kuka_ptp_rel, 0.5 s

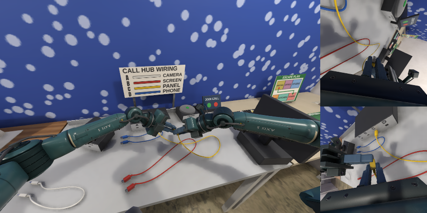R joints 78 72 -88 123 -96 37 48, 456 -171 133, 44 59 -67, 20 -80 -57, 14. L joints 73 14 -80 84 -82 42 -114, 482 -156 135, 3 -82 -56, 15 -55 82, 11. Torso joints 355. Base. Camera 117 -18 505, 83 -17 -53, -20 -98 0

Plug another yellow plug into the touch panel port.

R: GRIP(0.0)
L: PTP_REL {A1 0.05, A2 -0.03, A3 -0.12, A4 0.05, A5 -0.26, A6 -0.21, A7 0.43}
L: GRIP(20.7)
